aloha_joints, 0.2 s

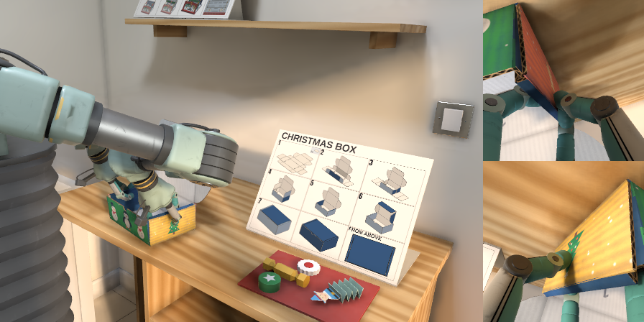R joints 68 29 -101 116 63 -102 45, 490 -102 50, 52 -4 -85, 11 99 2, 19, tips 0 1 142, 12 21 142, -17 21 142. L joints 61 33 -90 117 63 -107 40, 506 132 66, 53 6 -85, -17 99 -4, 11, tips 0 -4 142, 12 -22 142, -11 -3 138. Torso joints 434. Base. Camera -150 -862 540, 73 61 -31, 65 -76 3
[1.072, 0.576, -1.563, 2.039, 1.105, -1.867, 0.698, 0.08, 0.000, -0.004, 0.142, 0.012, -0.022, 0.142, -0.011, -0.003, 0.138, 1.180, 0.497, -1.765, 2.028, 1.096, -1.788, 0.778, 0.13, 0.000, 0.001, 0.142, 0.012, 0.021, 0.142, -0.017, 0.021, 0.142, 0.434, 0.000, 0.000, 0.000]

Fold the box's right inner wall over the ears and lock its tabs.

[1.068, 0.574, -1.572, 2.029, 1.103, -1.873, 0.694, 0.15, -0.008, -0.030, 0.119, 0.006, 0.020, 0.128, 0.005, 0.003, 0.128, 1.207, 0.472, -1.733, 2.027, 1.188, -1.831, 0.863, 0.13, 0.000, -0.001, 0.141, 0.014, 0.021, 0.141, -0.018, 0.021, 0.141, 0.434, 0.000, 0.000, 0.000]
